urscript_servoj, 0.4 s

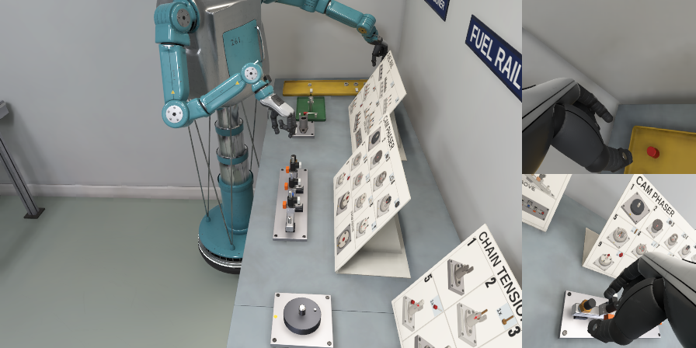R joints 12 25 -30 127 6 -91 38, 400 -171 1022, 0 0 -100, 100 0 0, 22, tips 15 21 124, 15 73 125, 6 43 74. L joints 24 72 -38 70 39 -60 83, 389 684 982, 0 -1 -100, -26 -96 1, 29, tips 15 -17 125, 15 -78 126, 6 -44 74. Torso joints 471. Base. Camera 1055 -1154 1704, -50 64 -58, 81 58 -6
servoj([0.2099, 0.4390, -0.5213, 2.2208, 0.1034, -1.5951, 0.6630]) # right
rq_move(198) # right
set_thumb([0.015, 0.021, 0.124]) # right
set_index([0.015, 0.073, 0.125]) # right
set_middle([0.006, 0.043, 0.074]) # right
servoj([0.4165, 1.2489, -0.6629, 1.2213, 0.6878, -1.0555, 1.4434]) # left
rq_move(177) # left
set_thumb([0.015, -0.017, 0.125]) # left
set_index([0.015, -0.078, 0.126]) # left
set_middle([0.006, -0.044, 0.074]) # left
set_torso([0.471])
set_base([0.000, 0.000, 0.0000])

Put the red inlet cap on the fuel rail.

rq_move(197) # right
set_thumb([0.015, 0.022, 0.124]) # right
set_middle([0.006, 0.043, 0.075]) # right
servoj([0.4094, 1.1612, -0.6801, 1.1474, 0.6134, -1.0083, 1.4761]) # left
